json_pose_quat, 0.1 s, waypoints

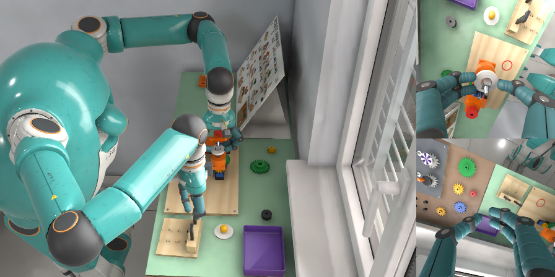R 398 -271 262, 0 0 -100, -40 92 0, 11, tips 0 -15 145, 12 13 146, -12 14 147. L 440 23 186, -3 -1 -100, -97 -25 3, 32, tips 0 27 130, 12 -22 130, -12 -22 130. Base. Camera 494 -1020 1114, -6 76 -65, 100 6 -3
{"right": {"position": [0.398, -0.271, 0.262], "rotation": [0.000, -0.205, 0.979, 0.002], "gripper": 0.011, "thumb": [0.000, -0.015, 0.145], "index": [0.012, 0.013, 0.146], "middle": [-0.012, 0.014, 0.147]}, "left": {"position": [0.440, 0.023, 0.186], "rotation": [0.014, 0.792, -0.611, -0.007], "gripper": 0.032, "thumb": [0.000, 0.027, 0.130], "index": [0.012, -0.022, 0.130], "middle": [-0.012, -0.022, 0.130]}, "base": [0.000, 0.000, 0.000]}

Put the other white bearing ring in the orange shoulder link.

{"right": {"rotation": [0.002, -0.205, 0.979, 0.003], "gripper": 0.012}, "left": {"position": [0.440, 0.023, 0.162], "gripper": 0.017, "thumb": [0.000, 0.024, 0.128], "index": [0.012, -0.019, 0.129], "middle": [-0.012, -0.020, 0.129]}}
